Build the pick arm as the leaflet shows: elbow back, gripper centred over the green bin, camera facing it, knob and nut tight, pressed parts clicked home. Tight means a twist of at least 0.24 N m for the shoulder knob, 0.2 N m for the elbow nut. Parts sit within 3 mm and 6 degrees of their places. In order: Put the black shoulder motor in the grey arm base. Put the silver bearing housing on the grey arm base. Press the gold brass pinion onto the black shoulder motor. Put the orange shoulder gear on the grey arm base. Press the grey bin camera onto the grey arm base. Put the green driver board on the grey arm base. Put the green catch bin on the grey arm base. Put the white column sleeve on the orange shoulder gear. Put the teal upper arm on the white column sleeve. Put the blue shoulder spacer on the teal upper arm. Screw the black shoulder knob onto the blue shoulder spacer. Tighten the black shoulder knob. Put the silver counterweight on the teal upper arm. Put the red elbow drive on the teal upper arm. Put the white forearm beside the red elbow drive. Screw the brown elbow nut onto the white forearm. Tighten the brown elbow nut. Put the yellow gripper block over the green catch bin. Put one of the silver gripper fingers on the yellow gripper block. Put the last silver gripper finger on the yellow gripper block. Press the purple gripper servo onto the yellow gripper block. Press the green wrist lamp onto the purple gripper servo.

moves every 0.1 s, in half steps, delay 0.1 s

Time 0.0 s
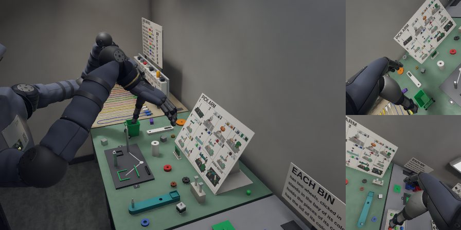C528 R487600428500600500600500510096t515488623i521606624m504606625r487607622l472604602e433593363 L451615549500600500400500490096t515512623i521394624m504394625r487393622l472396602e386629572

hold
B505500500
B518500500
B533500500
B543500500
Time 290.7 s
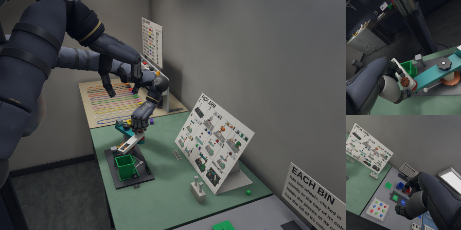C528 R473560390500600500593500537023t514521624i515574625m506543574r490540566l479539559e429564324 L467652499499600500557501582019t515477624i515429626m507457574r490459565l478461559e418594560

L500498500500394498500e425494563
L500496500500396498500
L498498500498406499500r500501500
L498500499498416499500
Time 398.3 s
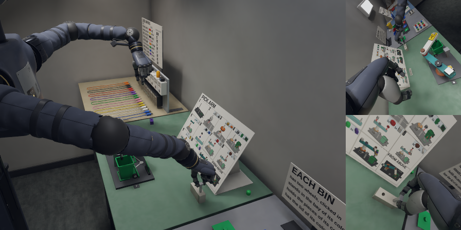C528 R531677443500600500593500538004t515532624i516558626m506544569r490540561l479540555e464586382 L463613551500600500447500585023t515479624i515426626m506457574r490459566l479461559e376562585

Rm500500497l500500498
Rm500500497r500501497l500500498
R500496498
R500484500m500500497l500501498
R500472500r499501498
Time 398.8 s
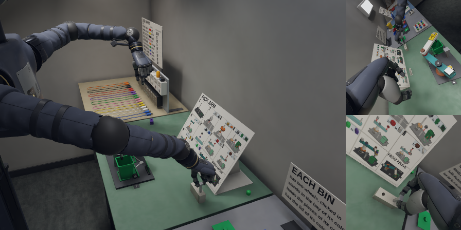C528 R531677443500600500593500538004t515532624i516558626m506544566r491541558l479540553e464585382 L463613551500600500447500585023t515479624i515426626m506457574r490459566l479461559e376562585

R500464500
R500460500m500501499r499501499l500501499
R500456500
R498448500500502502500e504464489
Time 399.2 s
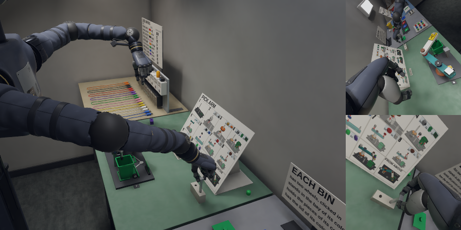C528 R531669443500600500592500538004t515532624i516558626m507544563r490542556l478541551e464580379 L463613551500600500447500585023t515479624i515426626m506457574r490459566l479461559e376562585

R481434509500508502500e503450487
R461422519500514500500
R437426529500522500500
R419434538500528500500
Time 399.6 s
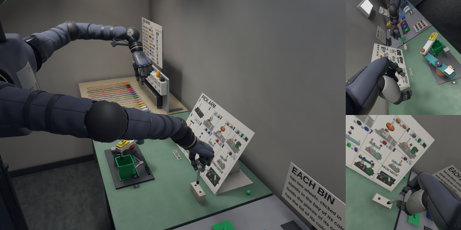C528 R525654446500600500595500530005t515532624i516558626m507545563r490542556l478542551e465569375 L463613551499600500448500585023t515479624i515426626m506457574r490459566l479461559e376562585

R409446542498532500500e502462516
R405454543499534502500e505470530
R405456543499534502500t502510498r500501499e505476540
R407456543500534502500e505472554
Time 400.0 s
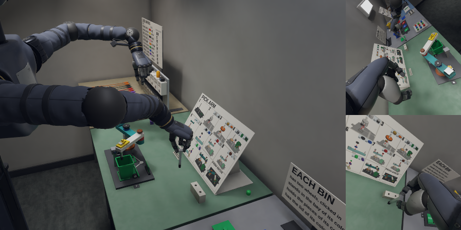C528 R503641456500600500600500503005t515532624i516558626m507545563r490542556l478542551e465563380 L463613551500600500447500585023t515479624i515426626m506457574r490459566l479461559e376562585

R409460540499534502500e504480559
R413456539499534502500e502482561
R409456542499534502500e500480568
R405456543498534500500
